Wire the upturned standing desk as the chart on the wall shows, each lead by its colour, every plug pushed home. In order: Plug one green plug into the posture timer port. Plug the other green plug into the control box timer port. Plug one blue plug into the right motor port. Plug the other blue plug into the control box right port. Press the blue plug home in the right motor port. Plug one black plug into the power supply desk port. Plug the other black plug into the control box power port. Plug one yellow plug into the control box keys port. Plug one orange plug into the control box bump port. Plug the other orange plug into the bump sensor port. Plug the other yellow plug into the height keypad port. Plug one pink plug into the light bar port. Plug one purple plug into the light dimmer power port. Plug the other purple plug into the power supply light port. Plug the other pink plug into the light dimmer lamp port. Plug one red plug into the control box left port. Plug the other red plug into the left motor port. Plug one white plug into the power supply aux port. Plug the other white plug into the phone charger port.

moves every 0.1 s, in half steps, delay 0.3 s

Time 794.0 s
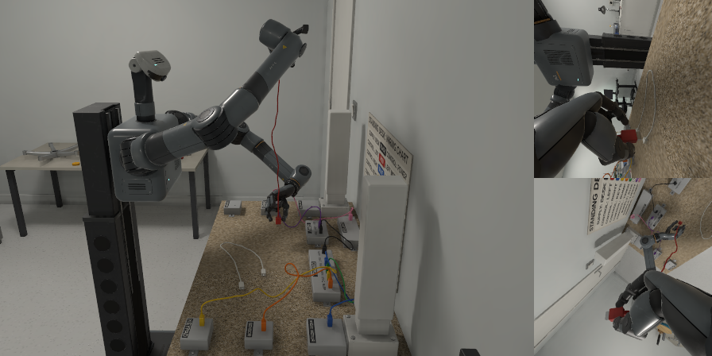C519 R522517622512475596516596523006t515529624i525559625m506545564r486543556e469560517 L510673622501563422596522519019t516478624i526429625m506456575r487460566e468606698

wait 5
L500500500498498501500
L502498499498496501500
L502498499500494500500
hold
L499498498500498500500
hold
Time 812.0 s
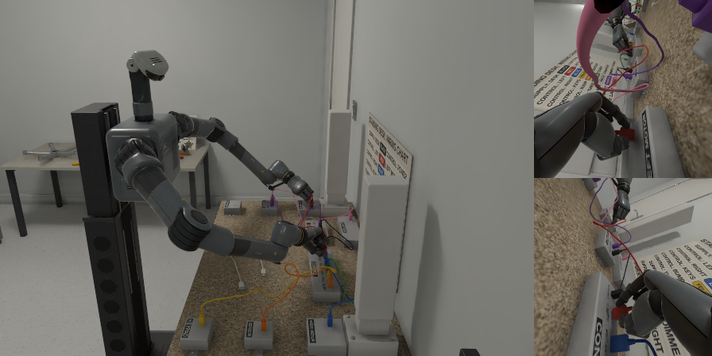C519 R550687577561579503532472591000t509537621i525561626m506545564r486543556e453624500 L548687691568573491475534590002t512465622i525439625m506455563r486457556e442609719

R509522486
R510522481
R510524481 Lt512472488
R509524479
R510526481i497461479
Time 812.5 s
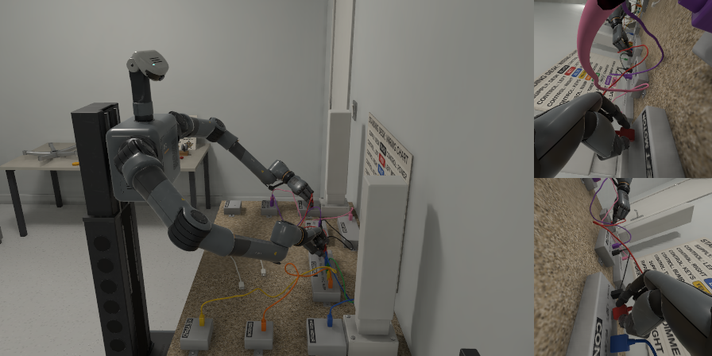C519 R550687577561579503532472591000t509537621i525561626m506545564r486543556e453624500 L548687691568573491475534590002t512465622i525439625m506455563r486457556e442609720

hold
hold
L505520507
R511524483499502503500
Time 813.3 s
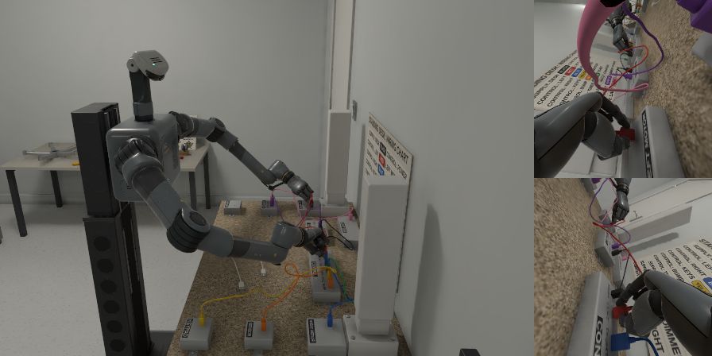C519 R550687577561579505531471590000t509538621i525562627m506545564r486543556e452626500 L548687692568573491475534590002t513466622i525439625m506455563r486457556e442609720

R508514488509502501500
R508514486509502501500
hold
hold
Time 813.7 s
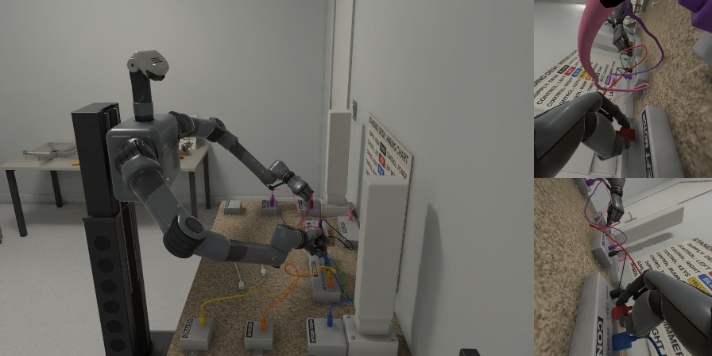C519 R550687577561579509532465588000t509538621i525562626m506545564r486543556e449629500 L548687692568573491475534591002t513466622i525439625m506455563r486457556e442609720

R507516491
R509520490
R509522490
R509526490
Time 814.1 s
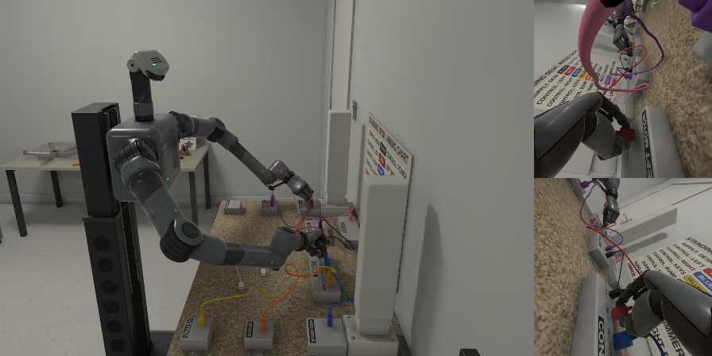C519 R550687576561578512532461587000t509538621i525562626m506545564r486543556e446633501 L548687692568573491475534591002t513466622i525439625m506455563r486457556e442609720

R509528490
R509530490
hold
hold
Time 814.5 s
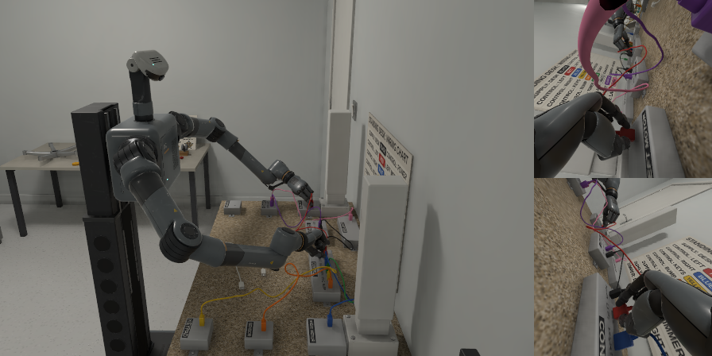C519 R550687576562578513532461587000t509538621i525562626m506545564r486543556e446634502 L548687692568573491475534591002t513466622i525439625m506455563r486457556e442609720

hold
R509524490
hold
R511526489
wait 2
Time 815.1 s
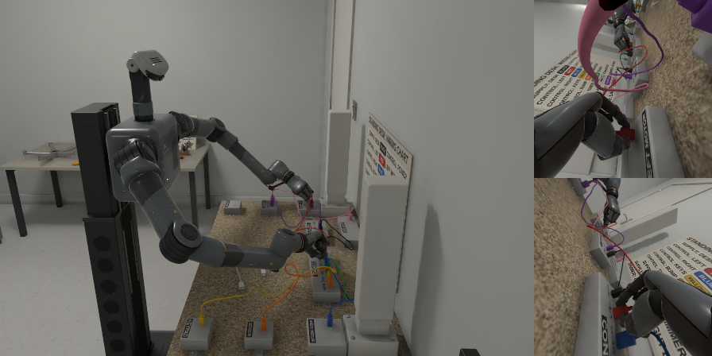C519 R550688576561578513532461587000t509538621i525562626m506545564r486543556e445635502 L548687692568573491475534591002t513466622i525439625m506455563r486457556e442609720

R508520493 L504516505
R506516493 L503512503
R504510494 L501508504
R502506495 L501506504
L501506502
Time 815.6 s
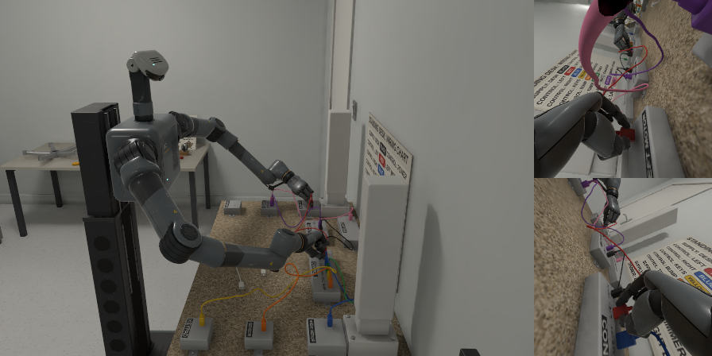C519 R550688576561578512532461587000t509538621i525562626m506545564r486543556e445635502 L548687692568573491475534591003t513466623i525439625m506455563r486457556e442609720

hold
R502506495498500501500
hold
R503506497t511528488 Lt509478492i498529486
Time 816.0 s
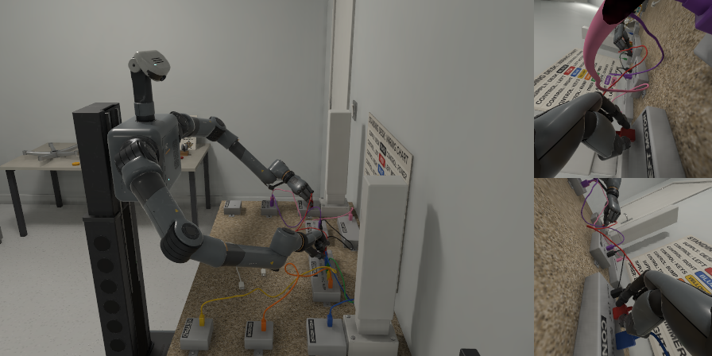C519 R550688576561578512532462587000t509538621i525562626m506545564r486543556e446634501 L548687691567574492474534591003t513466623i525439625m506455563r486457556e441608720

R502502499496500500500t510519493i498470486m500499502r500499502 L501502502t503492498i499510497
R503498501492500501500t507503499i499489495m500500506r500499505 L501498502t500501500i500499500
R503498501492500501500t505492501i500503498m500499510r500500507 L501498502t500501500i500499500
R500498500492500501500t506491502i501506499m500500509r500500507 Lt500501500i500499500
Rt507491502r500499505 Lt500502500i500499500
R500498500i500504499m500500502r500499504 L500498500t501506500i500496499m500501502r500501502
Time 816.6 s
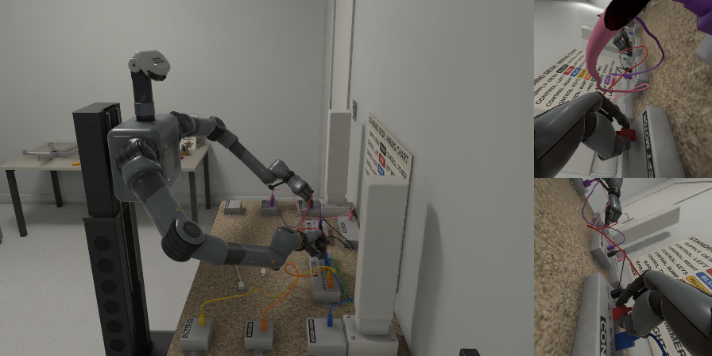C519 R550688577561579510532464588001t509535622i525561626m506544566r487542558e447631500 L548687691567574492474533591005t513468623i525438626m506455563r486457556e441608720

Rt502499500i500501500r500499502 Lt503507500i501495499m500501505r500501505
Lt503505500m500500506r500501505
Ri500499501 Li500499500m500500506r500501506
Ri500499500 Lm500500506r500501505
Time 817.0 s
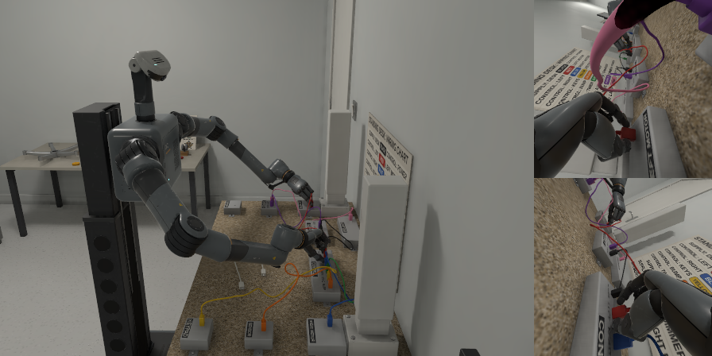C519 R550687577560579507532467589012t516526624i525567625m506544575r487541565e449628500 L548686692567574492474533591008t513469623i525435626m506455563r486457556e441607721

Lm500501505r500501504
R500502500 Lt501500501
Lr500500501
Lr500500501
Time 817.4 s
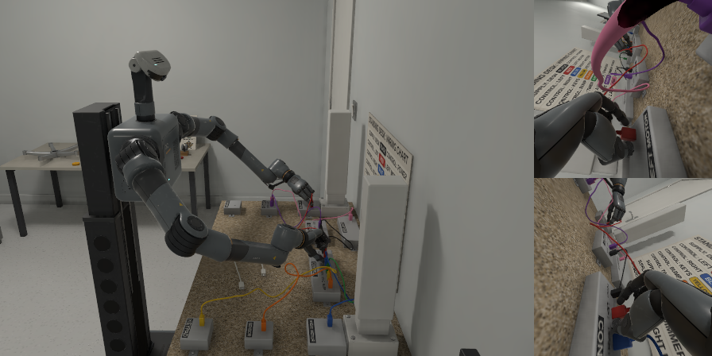C519 R550687577560579507532467589013t517526623i525567625m506544575r487540567e449628500 L548686692567574492474533591015t516475623i525431625m506456571r487459563e441607721

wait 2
R485496499t500501500i500498500 L496490500
R468490500t501506499i500493498m500500498r500500498 L491478499
R452474499t501512497i499488496m500500497r500500497 L485464499
R442462501t500499500i500502500m500500501r500500501 L478456500500502500500e480460516
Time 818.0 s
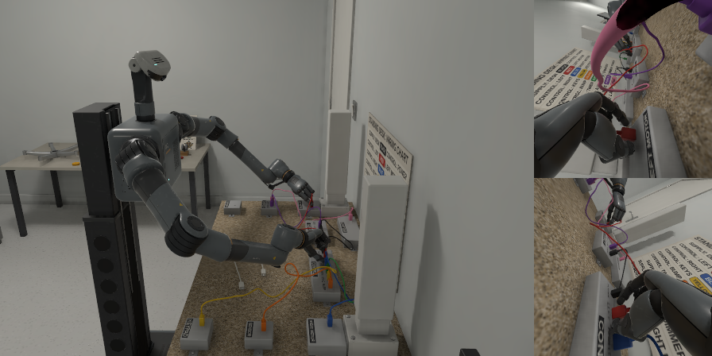C519 R550687577560579507532467589012t517526623i525566625m506544575r487540567e449628500 L548686692567574492474533591014t517475624i525432625m506457575r487460567e441607721

R440456500500494506500m500500502r500500502 L474450499500504500500
R445456497501488513500 L470446499501504497500
R462466495500480517500i500502501 L467446498501506497500
R476478492500474522500 L463450497501508497500
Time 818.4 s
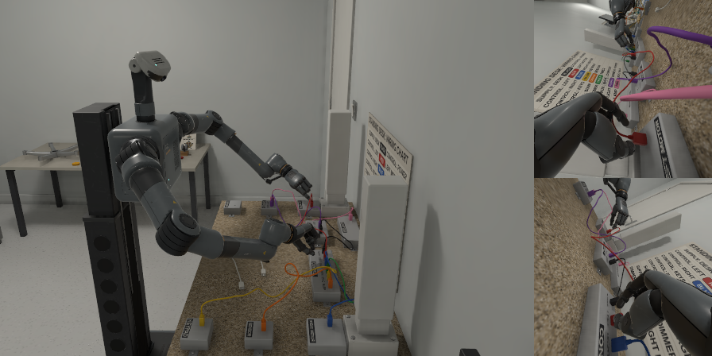C519 R541683577560579507532467589001t518534622i525558622m506544573r487540565e445624493 L545680692567574492474533591014t517475624i525432625m506457575r487460567e438602723

R484484493498472522500 L460452496501512497500
R489486494497472520500 L458456497501514497500
R489488494497470520500 L454458496502514495500
R488490496495470521500e529464519 L451462495502516495500
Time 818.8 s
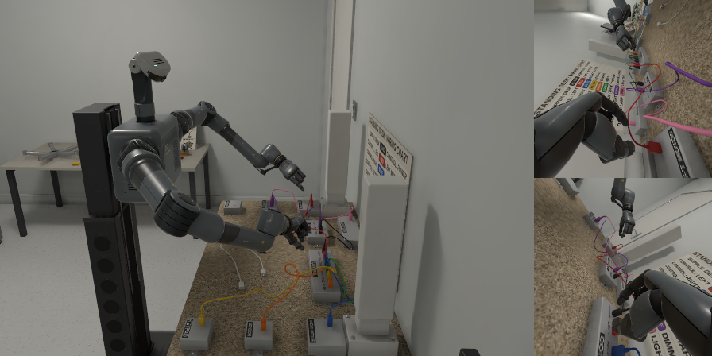C519 R530675576547587516522471593011t517527623i525565625m506544575r487540567e447607487 L537667691568573490480532592014t517475624i525432625m506457575r487460567e430592727

R489492498495470519500 L448464494502518495500
R490494497493470520500 L448470492502518495500
R491494499493472520500 L445476491502518495500
R491492499492472518500 L445480491504518494500
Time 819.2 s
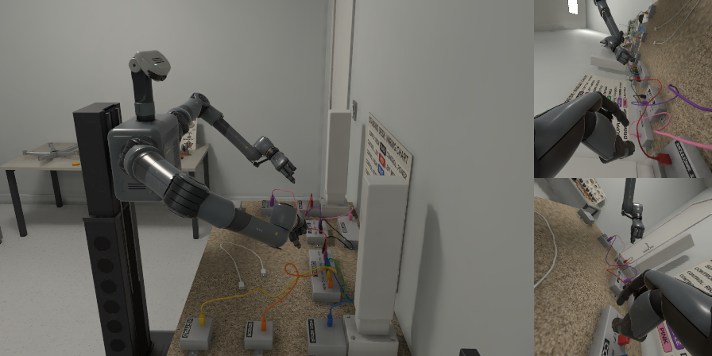C519 R527673575530593522505476597011t517527623i525565625m506544575r487540567e453597490 L526658690569570483491531595014t517475624i525432625m506457575r487460567e423582728

R489494498491470516500 L441486491504518494500
R490494497489470517500 L438488490502520495500
R491494499489472517500 L436492488502520495500
R491496499489472515500 L437496486504518494500
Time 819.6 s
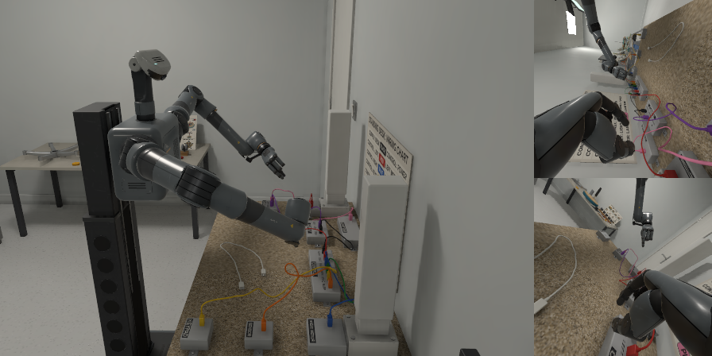C519 R524671574513597522487480597011t517527623i525565625m506544575r487540567e460593495 L514653689570568477505528596014t517475624i525432625m506457575r487460567e416574727

R489498500487472516500 L439502485502516495500
R490498502486470514500 L437506488503516497500
R488500502486470514500 L441510486503514497500
R488500502485472512500 L442514484501512497500e481488490
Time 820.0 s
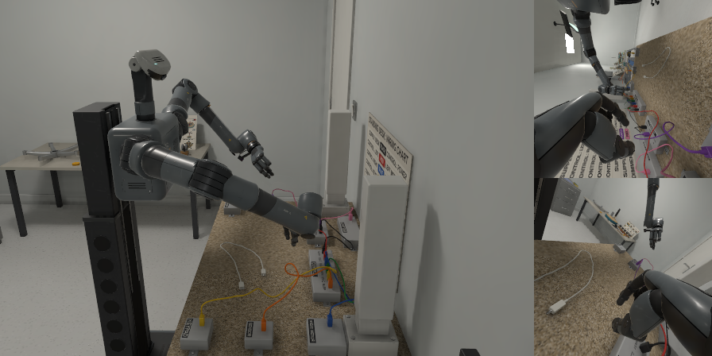C519 R521670573497599515468485594011t517527623i525565625m506544575r487540567e467591503 L501651686569565469519525595014t517475624i525432625m506457575r487460567e411567725

R487500501485472510500e524494546 L446516482501510497500
R485500501485470510500 L451516485501508497500
R485500501483470511500 L458516486
R484506502483472511500 L468516489500502500500
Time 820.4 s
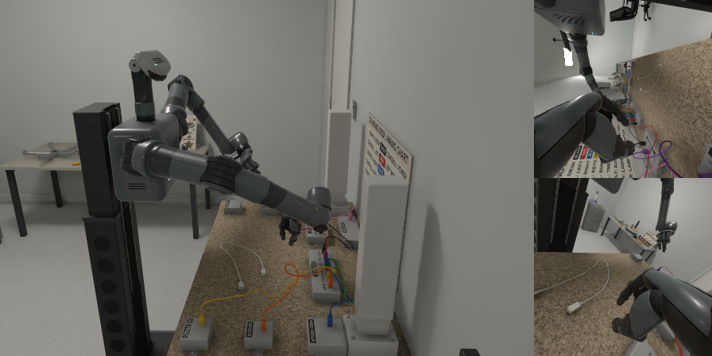C519 R519670573487599505452489587011t517527623i525565625m506544575r487540567e473591512 L489653684568564464528523593014t517475624i525432625m506457575r487460567e407562723

R485504501484472508500 L477512492500502500500
R483504500483470506500 L483510494
R483506500481470505500 L490506495
R483506500482470505500
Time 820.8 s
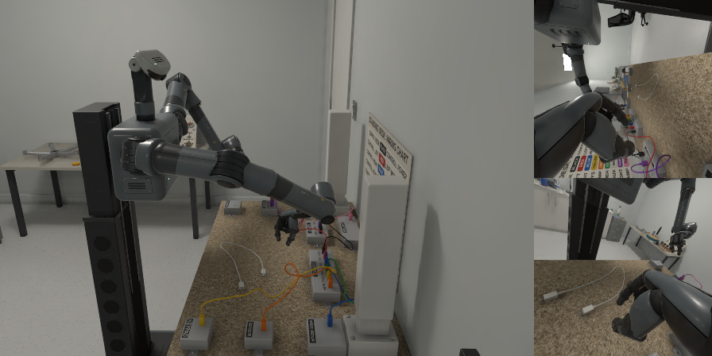C519 R515670572479597487433495574011t517527623i525565625m506544575r487540567e477590523 L480657681567563462532522592014t517475624i525432625m506457575r487460567e405560722

R480508499482470505500
R478510500482470503500
R478512498484470502500
R476512499484470502500
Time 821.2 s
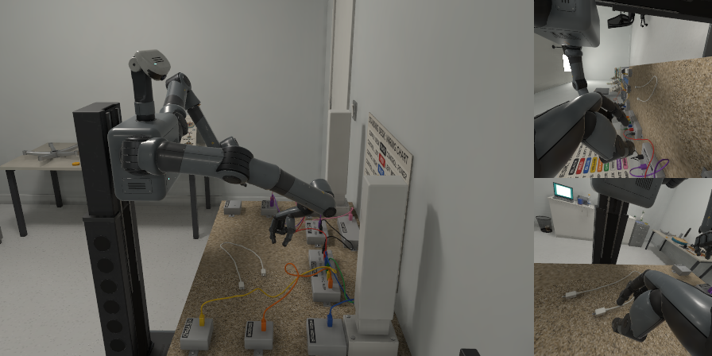C519 R512671571480593471418500557011t517527623i525565625m506544575r487540567e480590532 L478658680567563461532522592014t517475624i525432625m506457575r487460567e405560722

R473516497483470500500
R471522496487468499500
R467532493489468500500
R466542494493470498500
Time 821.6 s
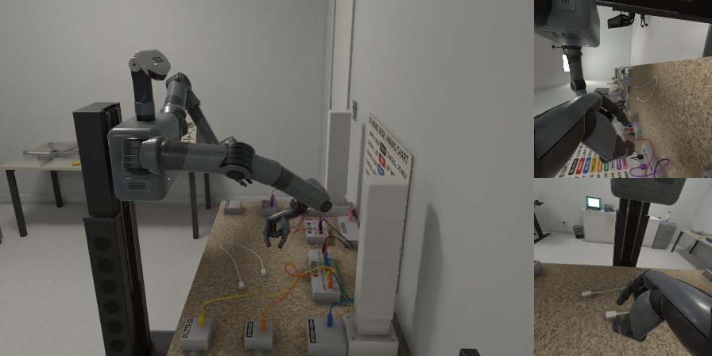C519 R508673571485589457408504540011t517527623i525565625m506544575r487540567e481590539 L478658680567564461532522592014t517475624i525432625m506457575r487460567e405560722

R469556493496478500500
R476564494500488500500
R486556497
R496542500
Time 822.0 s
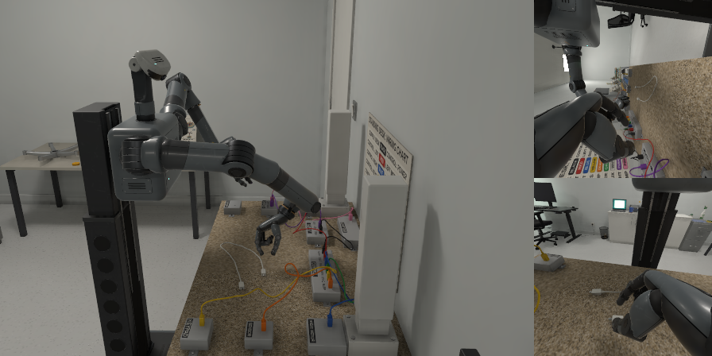C519 R501681569499585447401508515011t517527623i525565625m506544575r487540567e482589543 L478658680567564461532522592014t517475624i525432625m506457575r487460567e405560722

R498522501
hold
R500500500
hold
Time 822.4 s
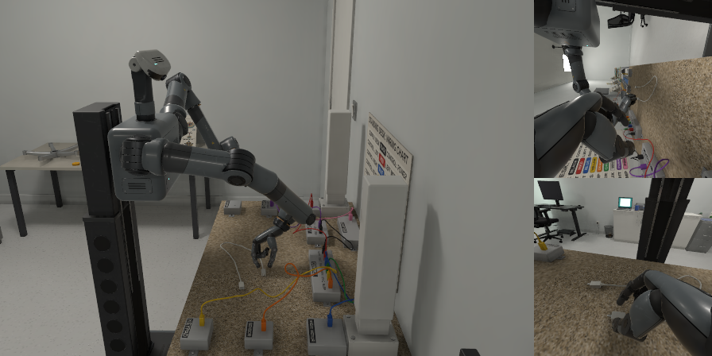C519 R499692568500585447401507512011t517527623i525565625m506544575r487540567e481596545 L478658680567564461532522592014t517475624i525432625m506457575r487460567e405560722

R499502498
R497508499
R497514499
R498518501
R500516500
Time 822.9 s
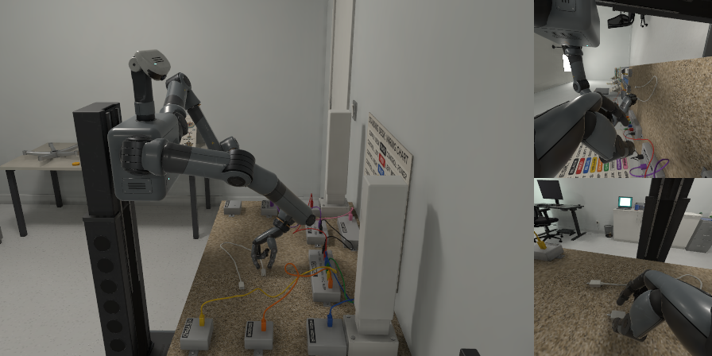C519 R499693569500585447401508512011t517527623i525565625m506544575r487540567e481597545 L478658680567564461532522592014t517475624i525432625m506457575r487460567e405560722

R498512501
R500508500
R500504500
hold
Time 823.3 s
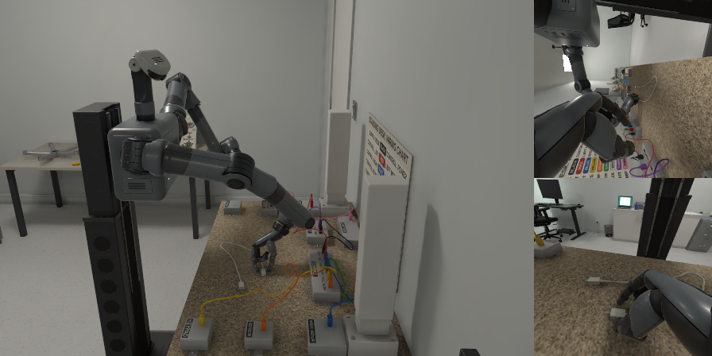C519 R498696569500585447401507512011t517527623i525565625m506544575r487540567e481600546 L478658680567564461532522592014t517475624i525432625m506457575r487460567e405560722

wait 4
R499498498
hold
hold
hold
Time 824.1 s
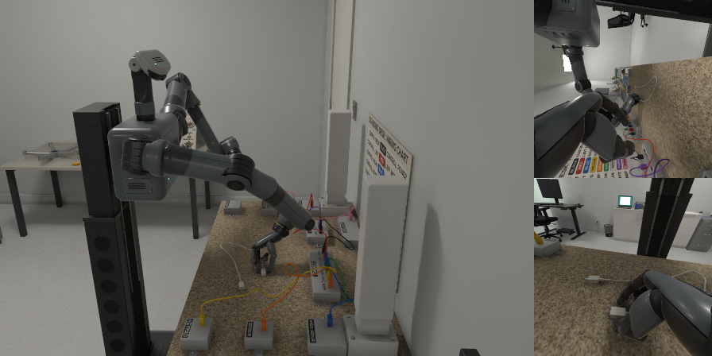C519 R498697569500585447401507512011t517527623i525565625m506544575r487540567e481601547 L478658680567564461532522592014t517475624i525432625m506457575r487460567e405560722

R500502500t500504500i500495500
hold
Ri500495500
Rt500503500i500495500
Rt500503500i500495500
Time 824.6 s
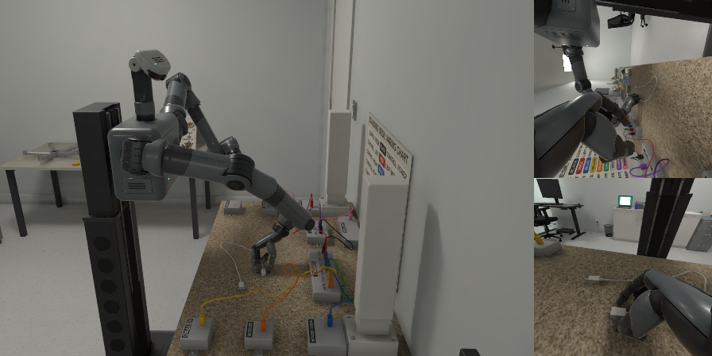C519 R498697568500585447401508512010t517528623i525564625m506544575r487540567e481601546 L478658680567564461532522592014t517475624i525432625m506457575r487460567e405560722

Rt500499500i500498499
Rt500507498i499492497m500500498r500500498
Rt501515496i499486494m500500497r500500497
Rt502520493i499483492m500500497
